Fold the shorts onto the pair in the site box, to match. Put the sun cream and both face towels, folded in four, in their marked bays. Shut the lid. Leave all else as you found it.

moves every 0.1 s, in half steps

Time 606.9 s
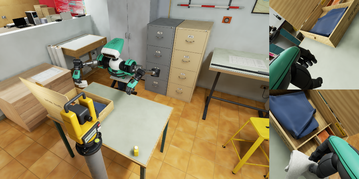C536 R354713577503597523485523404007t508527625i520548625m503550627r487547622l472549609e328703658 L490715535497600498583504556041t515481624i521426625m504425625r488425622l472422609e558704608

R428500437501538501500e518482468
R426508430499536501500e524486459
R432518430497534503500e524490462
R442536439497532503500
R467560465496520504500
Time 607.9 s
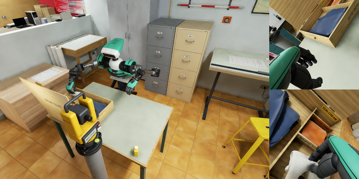C536 R338739562507599515454517413007t507527624i520547625m503550627r487547622l472549609e330711656 L490715536497600498583504556041t515481624i521426625m504425625r488425622l472422609e558704608

R508556510490500505500
R500550500486500506500
R495544493481500509500
R491542486476500511500
R491536481474500514500
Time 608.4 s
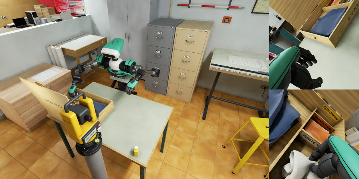C536 R336752560499600499454498411006t507528624i520548625m504551627r487548622l472549609e327717663 L490715536497600498583504556041t515481624i521426625m504425625r488425622l472422609e558704608

R489532479475500512500
R494526486479500511500
R500524497485500508500
R504516504t508517496i501496498m500496496r500504500l500503500
R503510508t508513499i501502500m500500498r500506500l499505500
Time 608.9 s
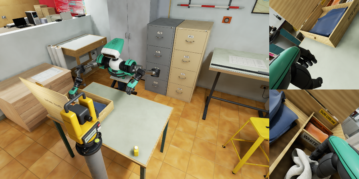C536 R335756557491599485455483412007t508530624i521550625m504553627r487549622l472551609e326722668 L490715536497600498583504556041t515481624i521426625m504425625r488425622l472422609e558704608

R503508508500500500500t507503500i501513500m500511499r500516501l500513500
R503508508t507507501i500507500m501504498r500508500l500507500
R503508506t508500500i499510498m501507497r501511499l500508500
R503504503t507493500i499513498m501511497r501513498l500510500
R503502503t507484499i499519497m500517497r501515498l500515500
